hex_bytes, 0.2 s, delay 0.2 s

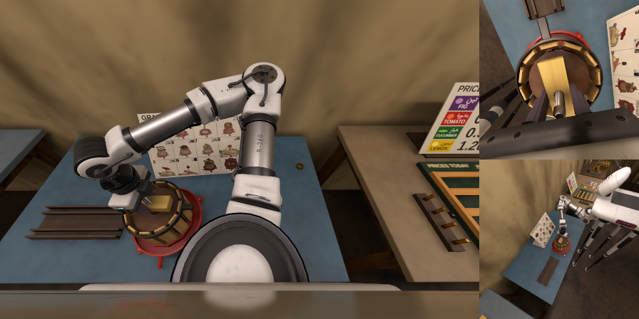R -273 483 188, 0 100 0, 0 0 100, 40. Base. Head 0 54. Camera 1467, 0 81 58, 100 0 0

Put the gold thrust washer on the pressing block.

8018057F080080080065B800800800800800
